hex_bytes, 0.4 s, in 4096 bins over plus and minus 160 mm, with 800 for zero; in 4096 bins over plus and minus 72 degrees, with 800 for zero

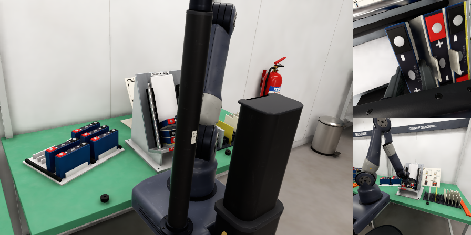R 55 515 1167, -47 58 67, 33 81 -47, 27. Base. Camera 704, 3 40 92, 100 -8 0

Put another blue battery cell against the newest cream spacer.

8048088117EE8038009E8800800800
